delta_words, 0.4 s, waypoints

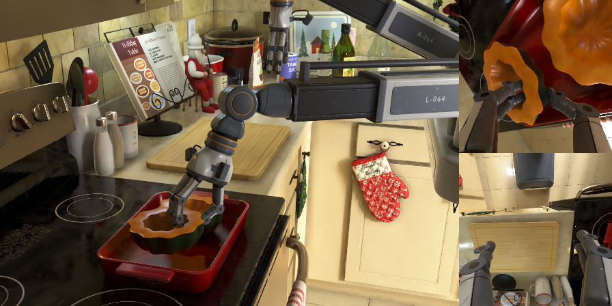R 133 265 1444, 0 100 0, -27 0 -96, 126, tips 0 -75 146, 12 74 147, -12 74 147. L -74 473 928, -37 89 -25, 73 45 51, 26, tips 0 20 143, 12 -21 146, -12 -24 146. Camera 1477, 0 34 94, 100 0 0

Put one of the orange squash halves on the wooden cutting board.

R right 1 away 1 tipaway 0 L up 48 tipaway 0 close 14t500477489i500520492m500522491
